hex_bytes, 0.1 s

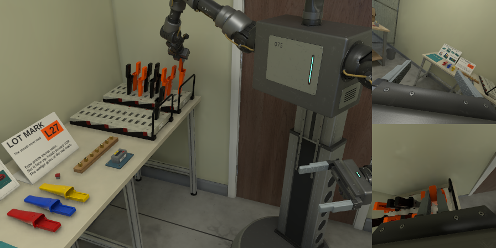R -49 587 1821, 12 68 72, 92 19 -34, 14. L 288 535 622, -99 7 -9, -10 -16 98, 110. Base. Camera 871, -2 49 87, 100 4 0

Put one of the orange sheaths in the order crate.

7567BC75492E8076DBFFF800800800800800800000800800800
